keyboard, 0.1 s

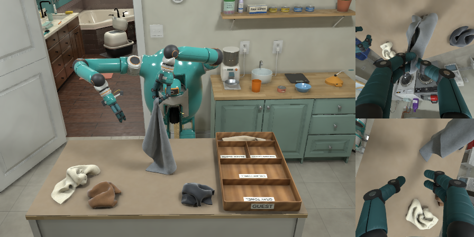R -330 836 1525, 45 87 -22, 32 -39 -86, 36, tips 0 -27 146, 12 26 147, -12 26 146. L -110 682 1419, -28 94 -20, 81 12 -57, 0, tips 0 6 143, 12 -6 145, -12 -7 145. Base. Camera 1878, -2 48 87, 100 3 0

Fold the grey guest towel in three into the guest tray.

R> d1 w2 k1 q1 j1 L> a3 r1 s1 q3
